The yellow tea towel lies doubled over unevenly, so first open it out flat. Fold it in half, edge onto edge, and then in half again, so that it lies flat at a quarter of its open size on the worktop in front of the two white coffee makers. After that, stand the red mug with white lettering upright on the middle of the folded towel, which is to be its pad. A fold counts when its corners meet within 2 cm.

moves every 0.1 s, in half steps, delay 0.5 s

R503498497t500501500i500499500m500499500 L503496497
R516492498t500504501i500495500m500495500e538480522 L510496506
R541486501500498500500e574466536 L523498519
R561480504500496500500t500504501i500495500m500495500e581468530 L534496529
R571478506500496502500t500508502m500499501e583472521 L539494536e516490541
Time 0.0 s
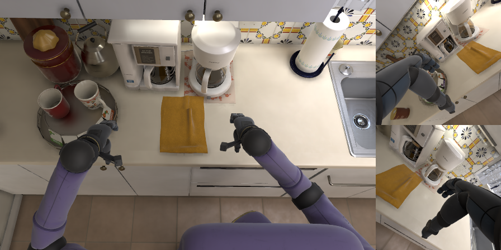C566 R543715334502600499500501600083t517489604i526592607m507592607e597719284 L448694317500600499498499400083t517511604i526408607m507408607e417698245

R583472505500496502500t500502501i500499500m500499500e597464520 L541496542e520490549
R594468507500494500500i500499500m500499500e610454515 L542496548
R601466509500494500500e614448504 L547498553
R602468507500496500500e616442493 L549496552
R601472503498496500500e615442481 L549496550
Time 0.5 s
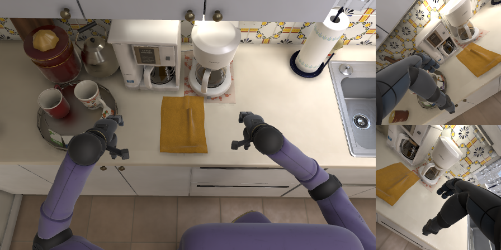C566 R552712335502600499498501600078t517493605i526587607m507587607e609714289 L453694322500600499498499400083t517511604i526408607m507408607e419699251

R601474501498494500500e604452471 L551494550
R599474501500494500500e584472466 L552494545
R596472504500496500500e566484466 L549496544
R594466505500496500500 L546494545
R594464507500494500500 L546494547
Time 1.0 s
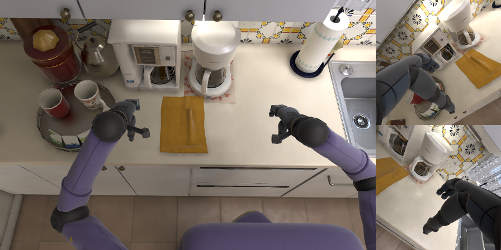C566 R577705337502600499494501600075t517495606i526585607m507585607e638702292 L465694336500600499498499400083t517511604i526408607m507408607e427698266

R596466506500494500500 L546496549
R598470506500494500500 L545498551
R598472506 L545498551
R598474506500496500500 L545498551
R596472506500494500500 L543498551
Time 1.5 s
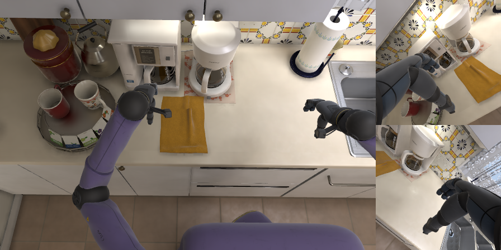C566 R603697339502600499489501599075t517495606i526585607m507585607e661694283 L478693349500600499498499400083t517511604i526408607m507408607e439696279

R573478505 L532498538
R535486502 L514498515502500501500
hold
hold
hold
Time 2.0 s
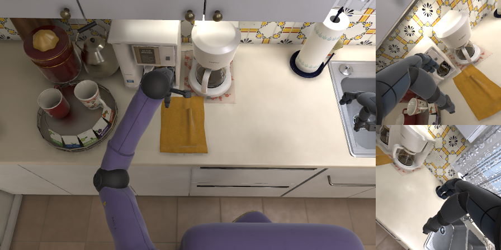C566 R630690341502600499484501599075t517495606i526585607m507585607e673690272 L490693364500600499498499400083t517511604i526408607m507408607e453693289

hold
L500496498
R497496495 L499494496
hold
hold
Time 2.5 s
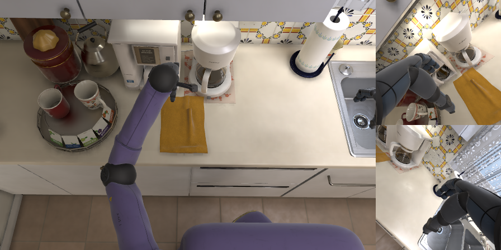C566 R637688342502600499483501599075t517495606i526585607m507585607e676688269 L493693368499600500498500400083t517511604i526408607m507408607e458691292

hold
L499498496
R498502500 L501504496
R498510500e496516507 L501514496e507520503
R498522499e494530510 L500524498e510534506
R498532499e496542509 L500534498e508544508
R500540500e496548509 L500538498e506550507
R500548498e497554507 L500548498e506556507
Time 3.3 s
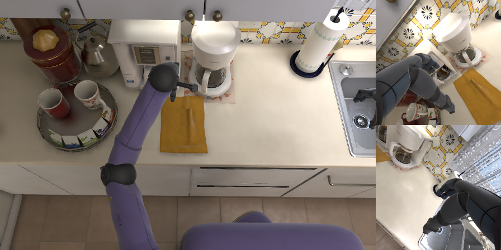C566 R637688341502600499483501599075t517495606i526585607m507585607e676688269 L493693368499600500498500400083t517511604i526408607m507408607e458691292

R499548496e499552506 L500548498e503556505
R499544496e499550506 L499546496e504552507
R500542498e498548509 L499542496e504550507
R500540498e498546509 L500540498500500498500e504548507
R500536498e500544508 L500538498e502544508
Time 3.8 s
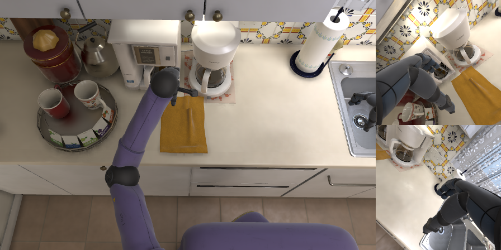C566 R636695342502600499483501599075t517495606i526585607m507585607e676696270 L493701368499600500499500400083t517511604i526408607m507408607e459700293

R500536498e500542510 L500536498e502544510
R498540499e500546510 L498540499e502548510
R497540497e498548511 L500540498e502550510
R499540496e500548510 L499540496e502550510
R500542498e500548510 L499540496e502550510
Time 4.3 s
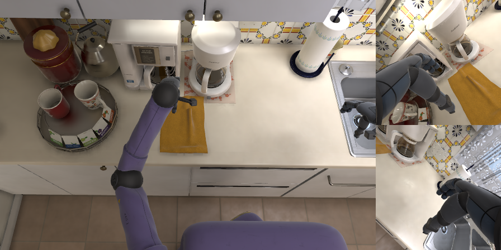C566 R636708342502600499483501599075t517495606i526585607m507585607e676710271 L493714368500600500498499400083t517511604i526408607m507408607e459715294

R500540498e500546510 L500540498e502548510
R500536498e500544510 L500538498e502546510
R499536496e500542510 L499538496e502546510
R499536496e500542510 L499536496e503544512
R500536498e501542512 L500534498e501544512
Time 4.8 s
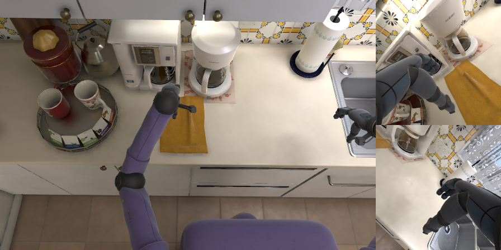C566 R636719342502600499483501599075t517495606i526585607m507585607e677723273 L493725368500600499499499400083t517511604i526408607m507408607e459728297

R500536498e501544512 L500536498e501546514
R499538496e501546512 L497540497e501550512
R499538496e502546510 L497538497e503550512
R499538496e502544510 L499538496e503548514
R499534496e501542512 L501534496e503546514
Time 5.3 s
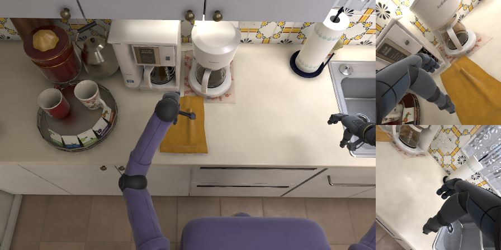C566 R636731342502600499483501599075t517495606i526585607m507585607e678735275 L493737368500600499499499400083t517511604i526408607m507408607e459741299

R499526496e500538516 L499526496e504542516
R499516496e499530515 L499516496e506532515
R499506494e498516511 Le506518509
hold
hold
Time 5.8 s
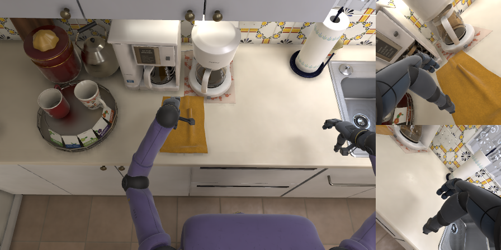C566 R637742342502600499483501599075t517495606i526585607m507585607e679747276 L493748368500600499499499400083t517511604i526408607m507408607e458755302

hold
hold
hold
L499498496t500502499i500499499m500499499
Lt500507497i500493496m500493496
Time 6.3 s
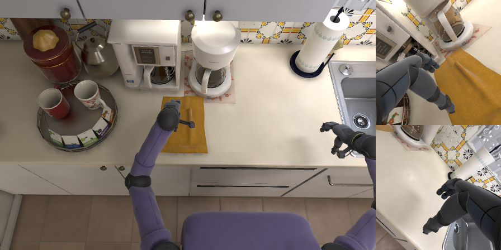C566 R636746342502600499483501599075t517495606i526585607m507585607e679753279 L493751368500600500499500400083t517511604i526408607m507408607e459762305

Lt499513493i500486491m500487492
Lt500516489i500485490m500486491
Lt498513490i500485490m500486490
Lt498508492i500490492m500490492
Li500494495m500494495
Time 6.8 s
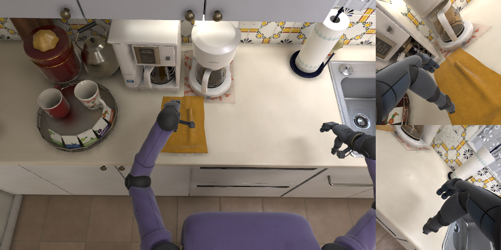C566 R636746342502600499483501599075t517495606i526585607m507585607e679753279 L493752367500600499499499400083t517511604i526408606m507408606e459762305

Li500498498m500498498
Lt502501499
L503518512t502500501i500501501
L512554534t502496503i500505502m500503501
L518582551t501498501i500502501m500501500
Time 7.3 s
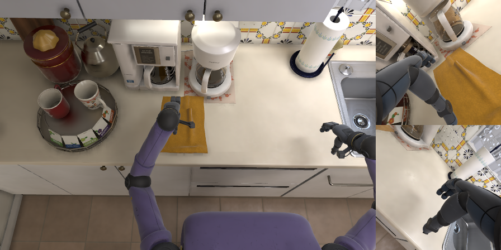C566 R636746342502600499483501599075t517495606i526585607m507585607e679753279 L493752367500600499499499400083t515529593i526389594m507389594e459762305

L521590555t501494504i500505503m500503502
L516578543t500491506i500508504m500503502
L507562523t500491506i500508504m500503502
L502548508t500503498i500499500m500498499
L499540502t500508495i500496499m500496499
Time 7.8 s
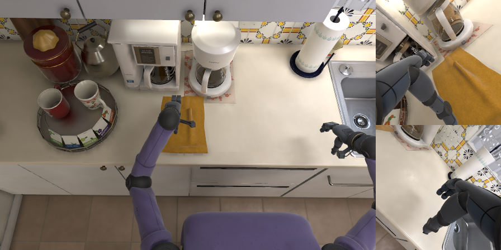C566 R636746342502600499483501599075t517495606i526585607m507585607e679753278 L495757371500600499499499400083t516530592i526388593m507388593e460764304

L498530499
hold
L499504496
Lt500501499
hold
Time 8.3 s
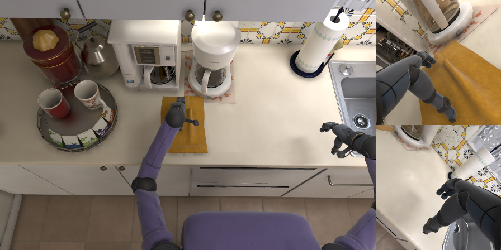C566 R636746342502600499483501599075t517495606i526585607m507585607e679753279 L498777381500600499498499400083t517521597i526394596m507394596e464771302

hold
L492504481500490500500
L484506467498478500500i500500499m500500499
L481504463498470500500
L481504470498466500500
L480504476498462500500t500499501
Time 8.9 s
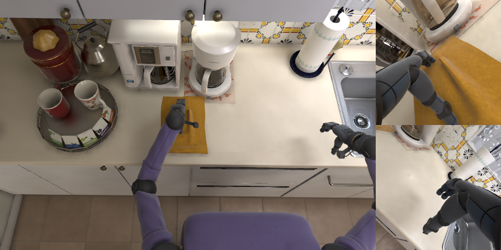C566 R637746342502600499483501599075t517495606i526585607m507585607e679753279 L498780381500600500499500400083t517530592i526390594m507390594e464773301

L480504478500462500500t500498501
L480504478500464500500t500496503i500503502m500501501
L481502480498464500500t500493505i500505503m500502502
L481502480498464500500t500493505i500506503
L481504480500464500500m500502501
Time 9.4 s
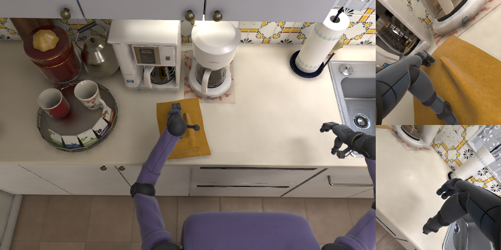C566 R637746342502600499483501599075t517495606i526585607m507585607e679753279 L495780375500600500518500402083t517530591i526389593m507389593e462776299

L481506482500468502500i500504502
L489502488500474502500t500497502i500502501e477476506
L489504488500474500500t499498502i500501501m500499500e435434511
L480506484500470500500t500500501i500500501e424414510
L477506481498464500500t501500500i500499500e441412510
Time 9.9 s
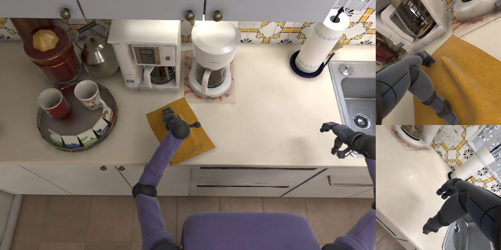C566 R637746342502600499483501599075t517495606i526585607m507585607e679753279 L490780370500600500550500413083t517527593i526391594m507391594e464778298

L479506480498462500500e461416509
L481506482500462500500e473424508
L481506482500464500500t500499501e485434508
L481506482498462500500e494440510
L485506481498462500500m500500501e500444508
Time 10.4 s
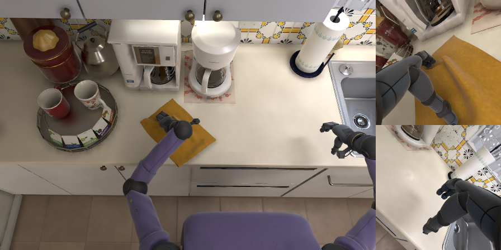C566 R637746342502600499483501599075t517495606i526585607m507585607e679753279 L487780368500600500571500429083t517527594i526392595m507392595e454767300

L487504480498462500500e506450509
L488504482498462500500i500501501e510456508
L490504486498462500500e514462509
L493502487500464500500e517464510
L493494489500466500500t501499501e519464510
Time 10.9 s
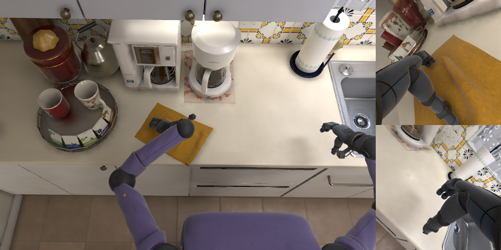C566 R637746342502600499483501599075t517495606i526585607m507585607e679753279 L483780364500600500590500457083t517529592i526390594m507390594e447747302

L494462493500478500500e515450505
L497434497e512438499
R499496496 L499444496t500501499i500499499m500499499e507452496
hold
hold
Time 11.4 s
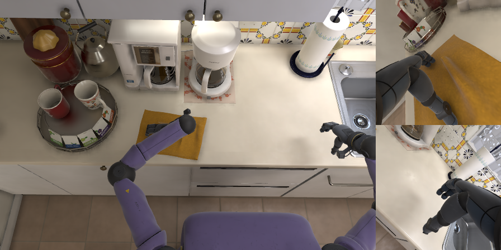C566 R637746342502600499483501599075t517495606i526585607m507585607e679753279 L480780360500600500599500489083t516529592i526390595m507390595e450734304

hold
L498492500500514500500t500497503i500506505m500506505e497486495
L497486503500530500500t500490508i500512509m500512509e491474490
L495484505500536500500t500489508i500512508m500512508e489470486
L496488507500536500500t500491506i500513508m500513508e489474486
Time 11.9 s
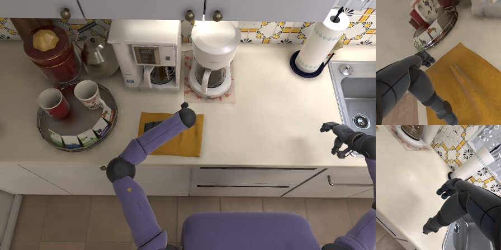C566 R637746342502600499483501599075t517495606i526585607m507585607e679753279 L479771360500600500600500498083t517529592i526390595m507390595e451723304

L496488507500534500500t500494503i500513505m500513505e484484485
L493488506500536500500t500496502i500512503m500512503e482490486
L493488506500536500500t500495502i500511501m500511501
L496490507500536500500t500494503i500513500m500513500
L497494507500534498500t500493503i500512500m500512500
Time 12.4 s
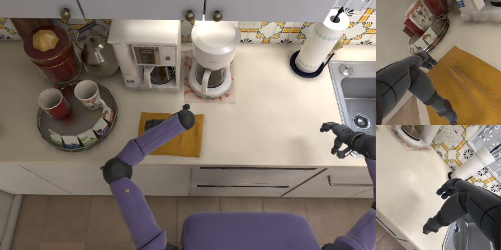C566 R636746342502600499483501599075t517495606i526585607m507585607e679753279 L479769361500600500598500481083t517522598i526399602m507399602e449719302

L497496507500534498500t500490503i500512500m500512500
L495496505500536500500t500490502i500512500m500512500
L495494505502536500500t500491501i500507500m500507500
L495496505502534500500t500488500i500505500m500505500
L493496506500534500500t500489500i500503500m500503500
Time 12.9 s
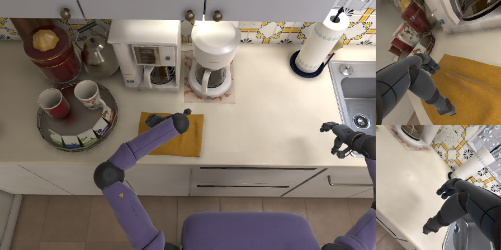C566 R636746342502600499483501599075t517495606i526585607m507585607e679753279 L478767363499600499586500450081t517513603i526417606m507417606e444716297

L493498506500536500500t500490500
L494498508500536500500t500490500
L496498507500536500500t500494500i500506499m500504500
L496496507500534500500t500497500i500501500m500501500
L496498507500534500500t500496499i500504499m500502499
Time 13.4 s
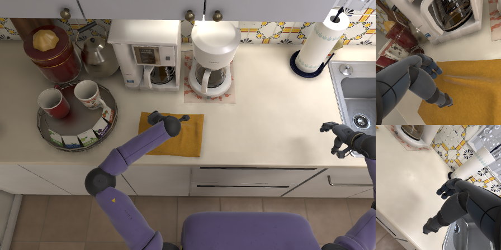C566 R636746342502600499483501599075t517495606i526585607m507585607e679753279 L477766365500600500565500424052t517499606i526432606m507432606e438717293

L497500507500536500500t500498500i500498500m500498500
L495500503501536498500
L495500503501534498500
L495504503500532500500
L497508505500526500500
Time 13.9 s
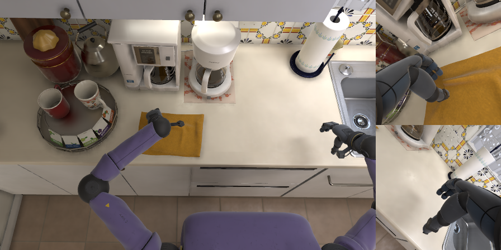C566 R636746342502600499483501599075t517495606i526585607m507585607e679753279 L475766368499600499537500407035t517487606i526436606m507436606e432720289

L499518502500516500500e500504502
L498528500
L500534500
L500534500
L500520498
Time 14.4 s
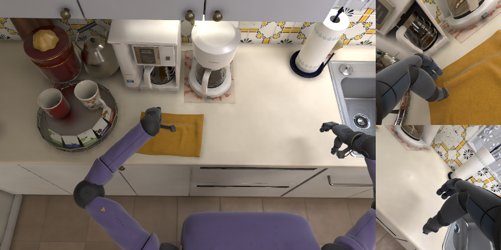C566 R636746342502600499483501599075t517495606i526585607m507585607e679753279 L474767369499600500505500400035t517485606i526435606m507435606e429723285

hold
L501498498
L501498498
hold
hold
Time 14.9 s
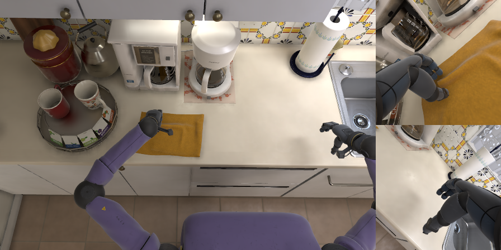C566 R636746342502600499483501599075t517495606i526585607m507585607e679753279 L474775370499600500498500400035t517485606i526435606m507435606e429726286

Lt500494500i500505500m500505500
hold
hold
Lt500495500i500505500m500505500
Lt500495500
Li500505500m500505500
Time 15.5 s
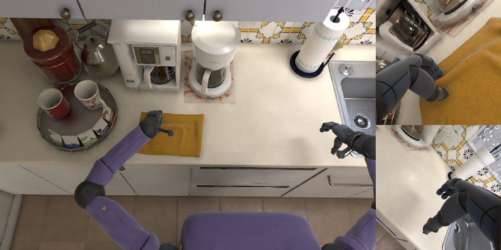C566 R636746342502600499483501599075t517495606i526585607m507585607e679753279 L474776370499600500498500400035t517485606i526435606m507435606e429726286

Lt500496499i500505500m500505500
Lt500495499i500505500m500505500
Li500505500m500505500
Lt500497500i500505500m500505500
Lt500497500i500505500m500505500
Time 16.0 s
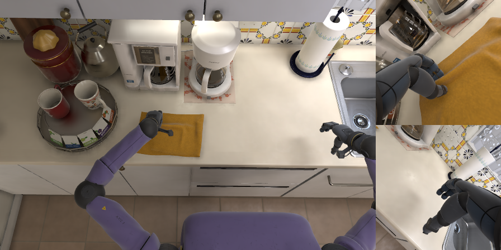C566 R636746342502600499483501599075t517495606i526585607m507585607e679753279 L474776370499600500498500400019t517477606i526442606m507442606e429726286

Li500505500m500505500
Lt500497500i500505500m500505500
Lt500497500i500505500m500505500
Lt499497500i500505500m500505500
Lt499496500i500505500m500505500
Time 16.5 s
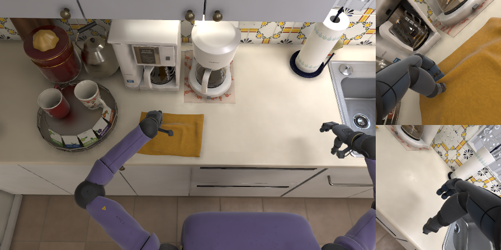C566 R636746342502600499483501599075t517495606i526585607m507585607e679753279 L474776370499600500498500400007t517472605i526450606m507450606e428726286

Lt500495500
Lt500494500
Lt501486495i500509495m500506497
Lt503475488i500518489m500511494
Lt504466482i500524484m500515492
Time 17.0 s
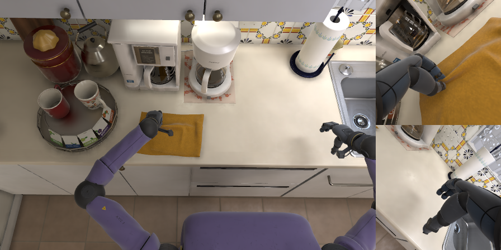C566 R636746342502600499483501599075t517495606i526585607m507585607e679753279 L474776370499600500498500400000t517470606i526456607m507456607e429726286

hold
Li500522485
hold
L500494498
L503478497
L505460497500502500500
L509454496500504500500
L514452497500504500500
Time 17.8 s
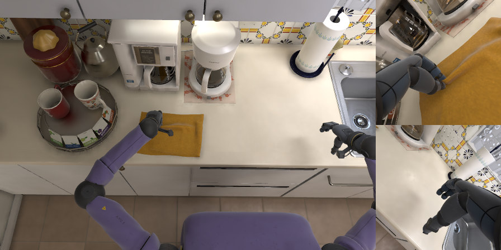C566 R636746342502600499483501599075t517495606i526585607m507585607e679753279 L474776370499600500498500400000t516468606i526458607m507458607e429726286

L526446496500504500500
L538436495500504500500e520470514
L550436496500506500500e527464520
L559440496500506500500
L565444495
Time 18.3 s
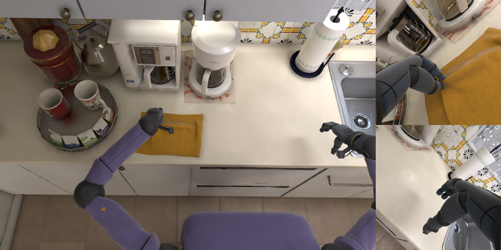C566 R636746342502600499483501599075t517495606i526585607m507585607e679753279 L476768370499600500497500400000t516468606i526458607m507458607e429724286

L560448492500504500500
L537466493
L513486495
hold
hold
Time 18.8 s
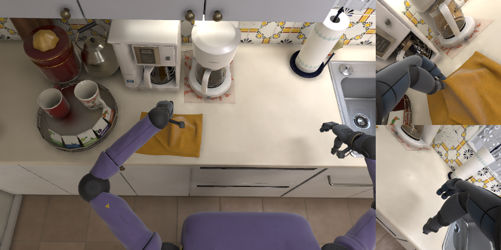C566 R636746342502600499483501599075t517495606i526585607m507585607e679753279 L488753370499600500492500400000t516468606i526458607m507458607e434716289

hold
hold
hold
hold
hold
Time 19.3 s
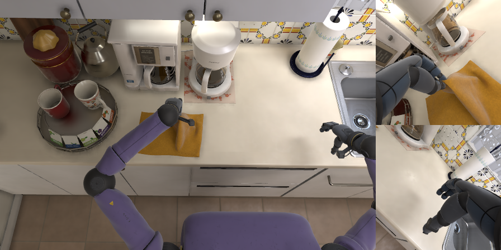C566 R636746342502600499483501599075t517495606i526585607m507585607e679753279 L495748369499600499491499400000t516468606i526458607m507458607e439713292

hold
hold
hold
hold
hold
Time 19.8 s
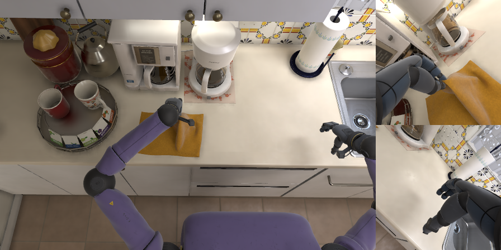C566 R636746342502600499483501599075t517495606i526585607m507585607e679753279 L495748369499600500491499400000t516468606i526458607m507458607e439713292

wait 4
L500498498
hold
L526488496500502500500
L564474493500504500500
L588468491502504500500e554474530
L594472488500504500500e558472527
L594480488500504500500e565476530
L595484492500506500500
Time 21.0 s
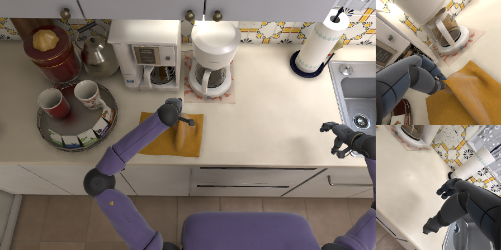C566 R636746342502600499483501599075t517495606i526585607m507585607e679753279 L495748369499600499491499400000t516468606i526458607m507458607e439713292

L597492493500506500500
L597498492
L594504490502504500500
L590514489502506500500e571502522
L588524489501506498500e573504520
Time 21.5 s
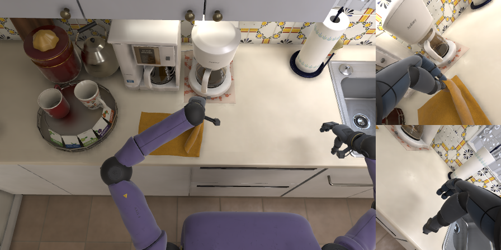C566 R636746342502600499483501599075t517495606i526585607m507585607e679753279 L519741367499600500486500401000t516468606i526458607m507458607e452706299

L586530490500506498500e572510518
L584538490500506500500
L580546489
L572558491502506500500
L563566497
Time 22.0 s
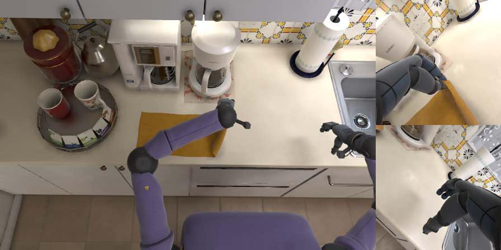C566 R637746342502600499483501599075t517495606i526585607m507585607e679753279 L545743365499600500482500402000t516468606i526458607m507458607e471705306

L548564501500506500500
L533558498500506498500e532530507
L519552495e520528506
L511548493502504500500e514530507
L507534494e507524504
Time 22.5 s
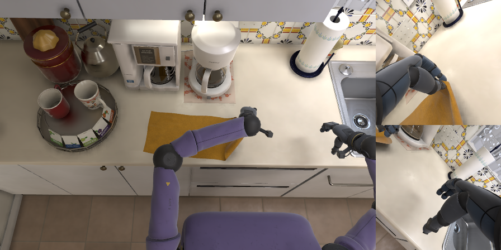C566 R637746342502600499483501599075t517495606i526585607m507585607e679753279 L567757364499600500477500403000t516468606i526458607m507458607e489710310

L501514498500502500500e507512503
hold
hold
L497496497
hold
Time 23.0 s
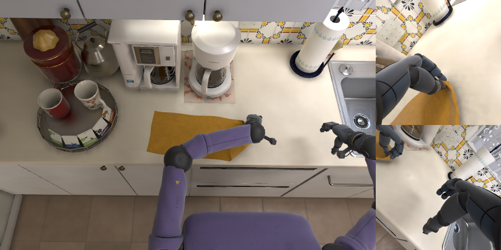C566 R637746342502600499483501599075t517495606i526585607m507585607e679753279 L574772363499600500473500404000t516468606i526458607m507458607e497718312

Lt504469484i500520486m500512493
Lt502483492i500507494m500499498
Lt501508499i500483500m500481501
Lt501521500i500474500m500471501
Lt500526500i500476499m500475499
Lt500519500i500484498m500484498
Lt500508500i500494499m500494499
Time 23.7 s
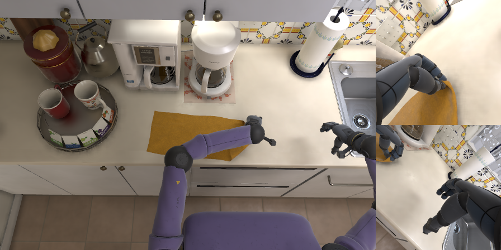C566 R637746342502600499483501599075t517495606i526585607m507585607e679753279 L574773363499600500472500404000t516468606i526458607m507458607e497719312

Lt500502500i500498500m500498500
hold
hold
R491498498 L493484497500498500500
R476502502500502500500e496492509 L483446496500494500500
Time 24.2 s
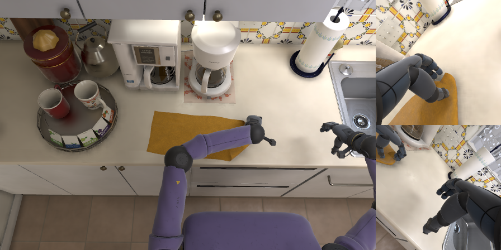C566 R637746342502600499483501599075t517495606i526585607m507585607e679753279 L574773363499600500472500404042t517488605i526431606m507431606e497719312

R458506506500504498500e492488516 L464422494500492500500
R450508508500506498500e483494525 L429444494500494500500
R447510510500508500500e480496527 L401480497500496500500
R447512512500508500500e482494527 L388498498500494500500
R449510512502508500500e476498530 L390498497
R449510510500508500500e469502534 L392500497500496500500
